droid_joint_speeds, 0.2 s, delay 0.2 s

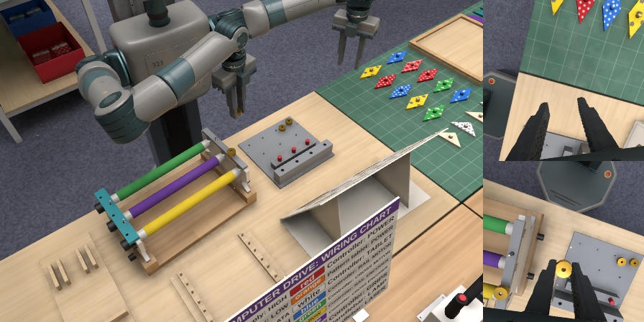R joints 110 6 -77 110 -66 97 -88, 400 80 1060, 0 0 -100, -28 96 0, 23. L joints 121 83 -89 117 110 -116 -21, 397 499 1059, 0 0 -100, 87 50 0, 45. Torso joints 599. Base. Camera 1224 -318 1902, -58 28 -76, 49 87 -6

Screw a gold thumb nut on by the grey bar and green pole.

[0.10, 0.14, -0.03, 0.03, 0.10, -0.03, -0.80, 1.00, 0.00, 0.01, 0.00, 0.01, 0.00, 0.01, 0.00, 0.65, 0.003, 0.000, 0.000, 0.00]
